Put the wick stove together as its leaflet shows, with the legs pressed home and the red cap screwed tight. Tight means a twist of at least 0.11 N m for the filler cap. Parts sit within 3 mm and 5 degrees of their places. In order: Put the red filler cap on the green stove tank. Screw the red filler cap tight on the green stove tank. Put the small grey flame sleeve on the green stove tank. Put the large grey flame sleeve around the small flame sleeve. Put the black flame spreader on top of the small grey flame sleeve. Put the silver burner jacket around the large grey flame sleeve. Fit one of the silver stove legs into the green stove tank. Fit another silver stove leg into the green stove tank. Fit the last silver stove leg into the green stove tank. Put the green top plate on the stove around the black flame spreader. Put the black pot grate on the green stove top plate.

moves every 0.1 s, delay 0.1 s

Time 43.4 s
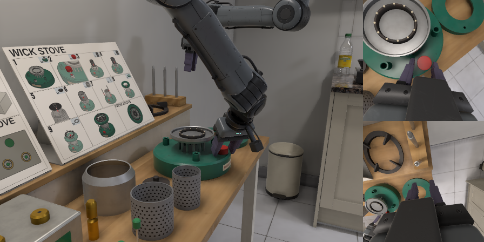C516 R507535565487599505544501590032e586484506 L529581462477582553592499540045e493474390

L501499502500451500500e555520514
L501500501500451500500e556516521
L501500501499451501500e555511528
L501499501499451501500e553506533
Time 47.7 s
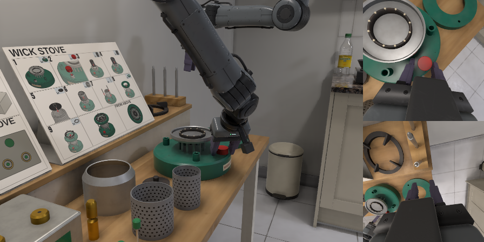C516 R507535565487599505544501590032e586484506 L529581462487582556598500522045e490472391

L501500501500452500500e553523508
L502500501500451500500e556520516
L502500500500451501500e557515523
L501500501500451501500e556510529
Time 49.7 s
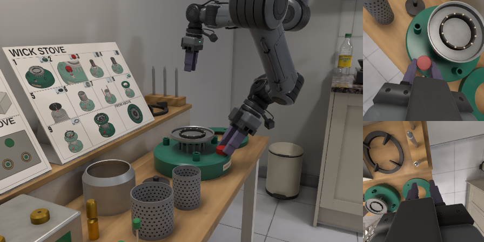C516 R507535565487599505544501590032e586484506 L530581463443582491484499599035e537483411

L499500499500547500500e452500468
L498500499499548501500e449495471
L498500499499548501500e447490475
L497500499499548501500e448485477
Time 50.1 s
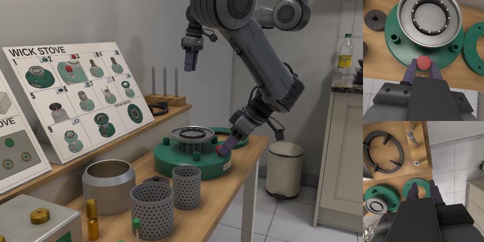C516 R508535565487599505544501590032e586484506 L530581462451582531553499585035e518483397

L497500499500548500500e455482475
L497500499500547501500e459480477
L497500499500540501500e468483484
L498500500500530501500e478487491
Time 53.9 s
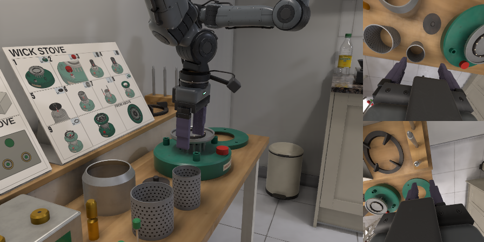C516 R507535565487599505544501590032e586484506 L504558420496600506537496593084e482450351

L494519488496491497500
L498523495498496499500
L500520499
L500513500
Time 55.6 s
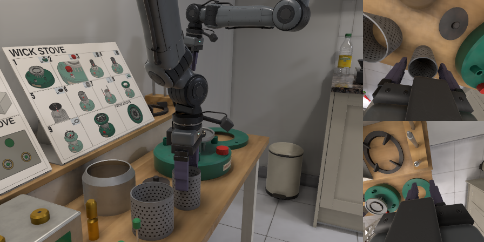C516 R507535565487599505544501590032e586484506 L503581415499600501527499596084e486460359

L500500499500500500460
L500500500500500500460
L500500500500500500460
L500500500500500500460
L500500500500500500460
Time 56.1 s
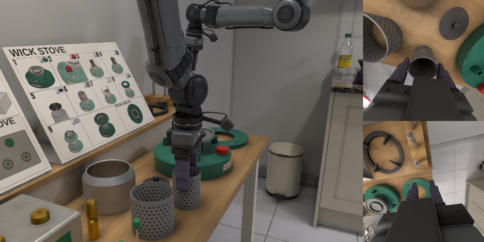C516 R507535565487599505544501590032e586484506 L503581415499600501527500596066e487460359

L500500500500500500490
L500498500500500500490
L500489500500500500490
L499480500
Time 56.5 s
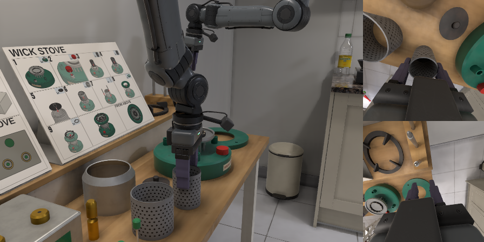C516 R508535565487599505544501590032e586484506 L503581415499600501527500596066e486459358

L499477500
L500480500e494490494
L500489500
hold
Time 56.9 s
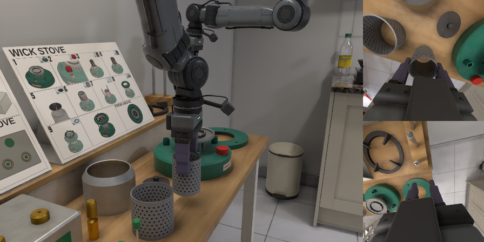C516 R507535565487599505544501590032e586484506 L502571415499600501527500596066e484455355

hold
hold
hold
Le505502498
Le513506492
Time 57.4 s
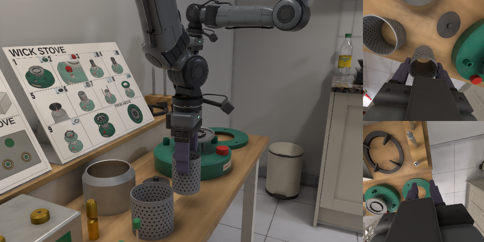C516 R507535565487599505544501590032e586484506 L502571415499600501527500596066e484455355

Le520508489
Le522509489
Le523509490
Le524509491
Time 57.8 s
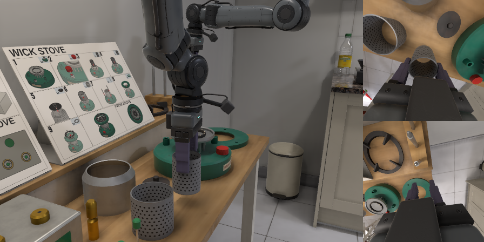C516 R507535565487599505544501590032e586484506 L503571415500600500527500596066e492458350

Le525508492
L500500500e526508493
Le527509495
Le528509496
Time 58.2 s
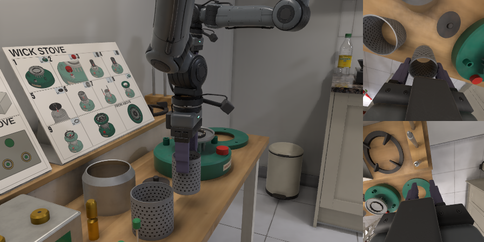C516 R507535565487599505544501590032e586484506 L502571415500600500527500596066e503462347

Le529509497
Le530508498
Le530508500
Le531508502
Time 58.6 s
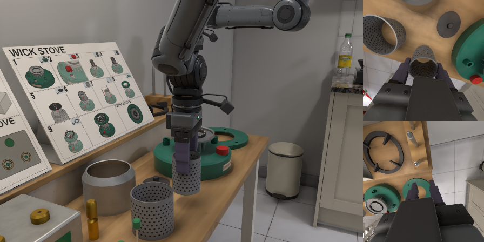C516 R507535565487599505544501590032e586484506 L502571415500600501527500596066e516465345

Le532508504
Le532507506
Le532507507
Le531506509
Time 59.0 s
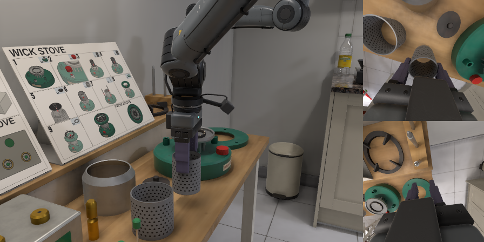C516 R507535565487599505544501590032e586484506 L502571415500600501527499596066e530469346

L500499501e529505511
L501493508e520505511
L502486518e510506511
L502478529e506508515
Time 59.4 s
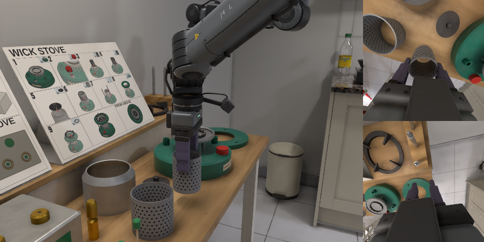C516 R507535565487599505544501590032e586484506 L503571416500600500527500596066e542471350

L503473537e507511522
L504471541e508513527
L504470541e509513530
L504469541e508511532
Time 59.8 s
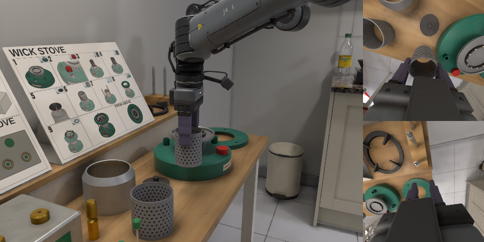C516 R507535565487599505544501590032e586484506 L504559432499600501527500596066e546475359

L504469541
L503470542
L503472542
L504479545
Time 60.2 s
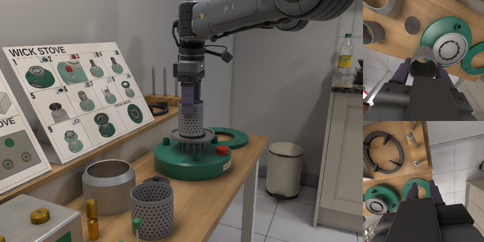C516 R507535565487599505544501590032e586484506 L506545450499600500527500596066e548480373

L505488546
L504501539
L503513528
L502520515
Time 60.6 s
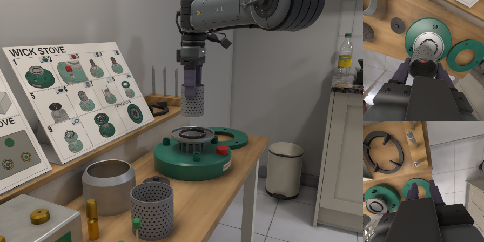C516 R507535565487599506544501590032e586484506 L508540469499600500527500596066e542484387

L501522505
L500518500
L500512500
L500506500
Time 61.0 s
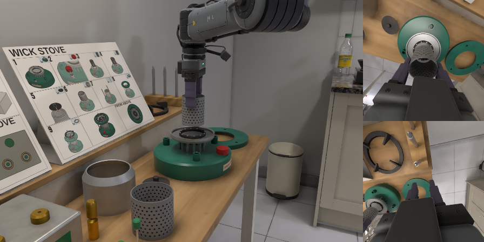C516 R507535565487599505544501590032e586484506 L508548473499600500527500596066e536484389

hold
hold
hold
L500505499
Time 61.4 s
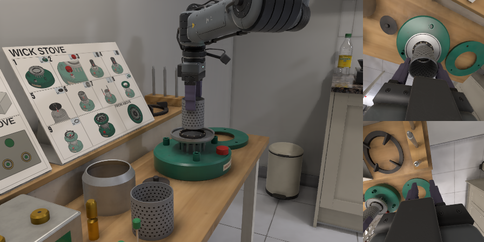C516 R507535565487599505544501590032e586484506 L508550473499600501527500596066e535484389

L499510498
L499510498
L500508500
L500508500
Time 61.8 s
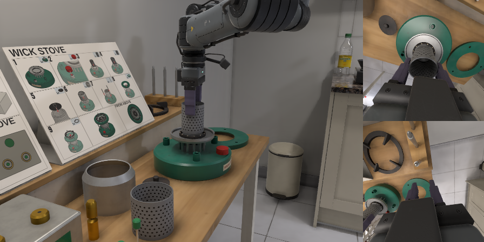C516 R507535565487599505544501590032e586484506 L508554472499600500527500596066e533484388

L499508500
L499505500
hold
hold
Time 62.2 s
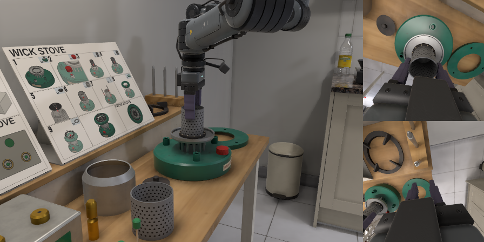C516 R507535565487599505544501590032e586484506 L508557473499600501527500596066e532484389

L501500500500500500514
L500500500500500500512
L500500500
hold
L500498500
L500487500
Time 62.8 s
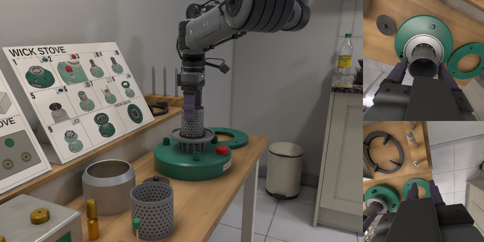C516 R507535565487599505544501590032e586484506 L508557473499600501527500596079e532484388

L500475498500499500516
L498468490500497500500
L494467478500493500500
L489480463499489500500
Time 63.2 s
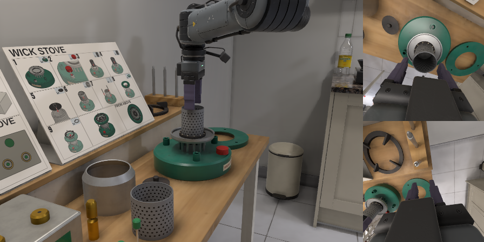C516 R507535565487599505544501590032e586484506 L508547471499600501525499597078e538484387

L486497452499486500500
L485505448500485500500
L485508449500485500500
L485510450499484500500
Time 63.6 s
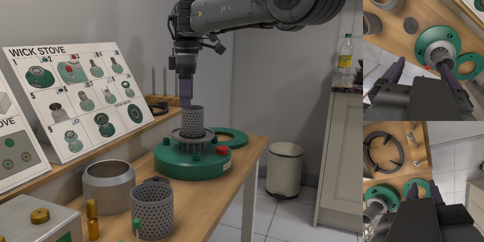C516 R507535565487599505544501590032e586484506 L502543451500600501505499600094e549481376

L485511450499484500500
L486512450500485500500
L486514451500485501500e521493501
L485514451500485501500e515495506
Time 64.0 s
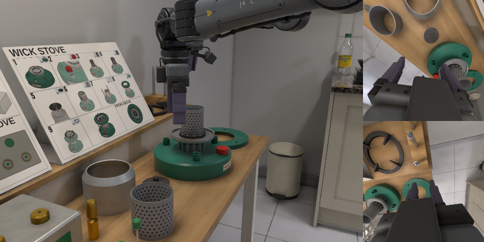C516 R507535565487599505544501590032e586484506 L495548429500600500481500598094e562476372

L484512451499485500500e514497513
L485512451499485500500e511500519
L486514452500485500500e504503518
L487518457500487500500e496504511
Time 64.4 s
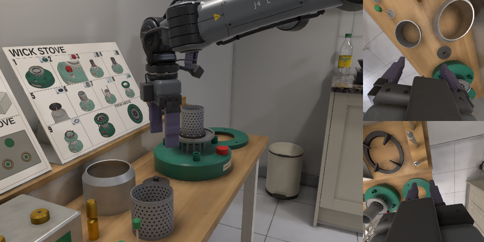C516 R507535565487599505544501590032e586484506 L489554407500600500459500591094e569475379

L489522465499489500500e491504501
L493525477499493500500e490503491
L497525489500497501500
L499520496
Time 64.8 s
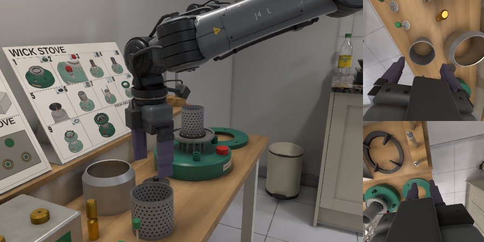C516 R507535565487599505544501590032e586484506 L484564392500600500444500583094e565477381

L500513499499500500500
hold
L500501501
hold
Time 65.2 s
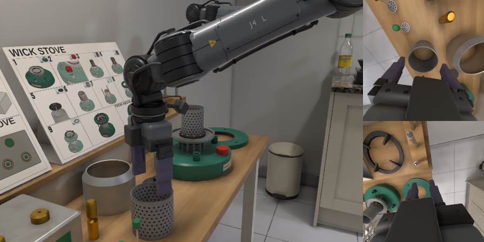C516 R507535565487599505544501590032e586484506 L484570391500600500444500583094e563477378

hold
L501507500
L501514500
L501517500
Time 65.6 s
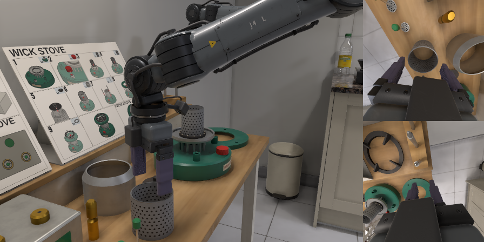C516 R507535565487599505544501590032e586484506 L484571391500600500444500583094e563477377

L501518501
L501516501
L500512500
L499507500
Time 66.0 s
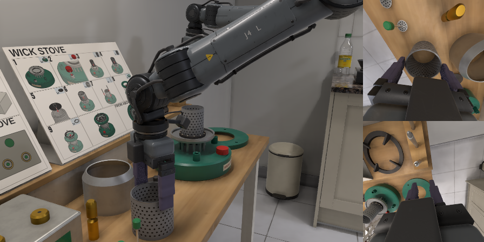C516 R507535565487599505544501590032e586484506 L485579391500600499444500583094e559478375

hold
hold
L500500500501500500460
L500500500501500500460
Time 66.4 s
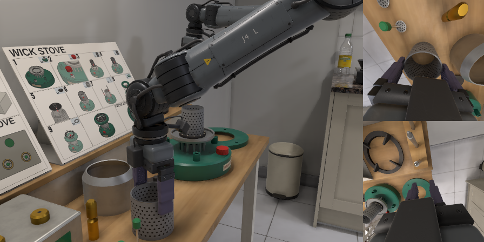C516 R507535565487599505544501590032e586484506 L484581391500600500444500583094e558478375

L500500500500500500460
hold
L500500500500500500490
L500500500500500500490
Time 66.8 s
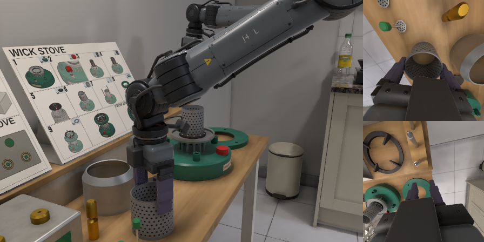C516 R507535565487599505544501590032e586484506 L484581391500600500444500583087e558478375

L500498500500500500490
L500489500
L500479500
L500477499
L500481500
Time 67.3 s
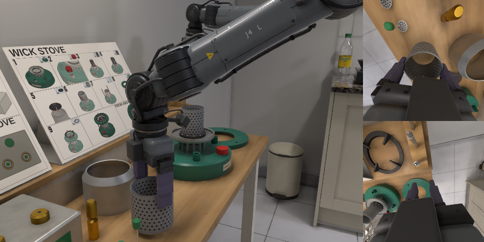C516 R507535565487599505544501590032e586484506 L484576391500600500444500583087e561478376

L500489500
hold
hold
hold
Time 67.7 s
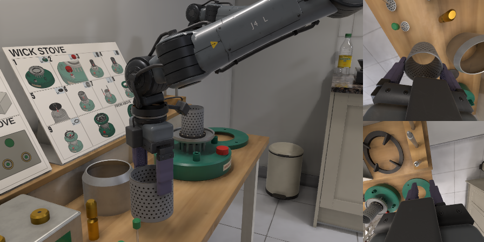C516 R507535565487599505544501590032e586484506 L484571391500600500444500583087e563477378

L503493510
L506485521
L508478531
L509473537
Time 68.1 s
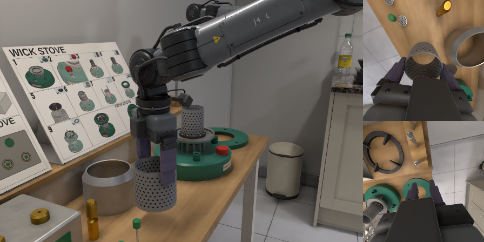C516 R508535565487599505544501590032e586484506 L486566397500600500444500583087e565477378

L510471540
L511470541
L511470541
L512471541
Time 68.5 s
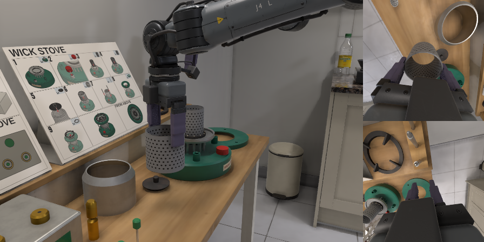C516 R507535565487599505544501590032e586484506 L490555413499600500444500583087e569475377

L512471541
L511470542
L511470542e479508500
L511470542e479509506
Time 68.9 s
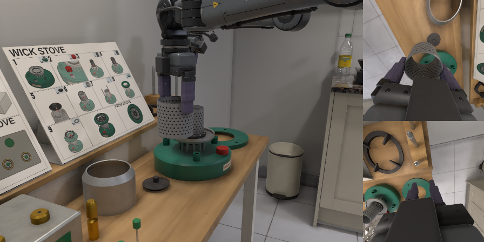C516 R507535565487599505544501590032e586484506 L496541431499600500444500583087e562476371

L511472542e478510513
L511474544e477511519
L512481547e476511524
L513489548e476509528
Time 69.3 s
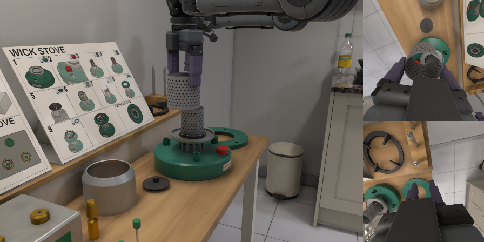C516 R507535565487599505544501590032e586484506 L502528453499600500444500583087e552480376

L512500545e479507527
L510510538e483505524
L507519525
L505525514
